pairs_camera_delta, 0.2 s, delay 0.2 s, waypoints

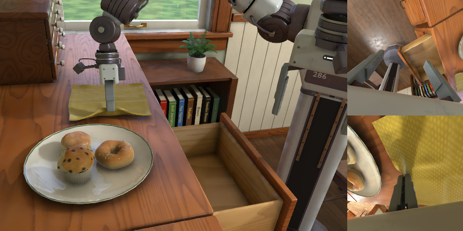R -178 -8 880, 1 97 24, -23 -23 94, 4. L 239 1 542, -6 86 51, -87 -29 39, 104. Camera 1369, 6 -86 -51

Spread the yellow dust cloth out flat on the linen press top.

R: position x=-2 y=-9 z=+5 rotation rx=-9.9 ry=+0.8 rz=-2.3 grip=-4 | L: position x=+0 y=+0 z=+0 rotation rx=-0.1 ry=+0.0 rz=+0.0
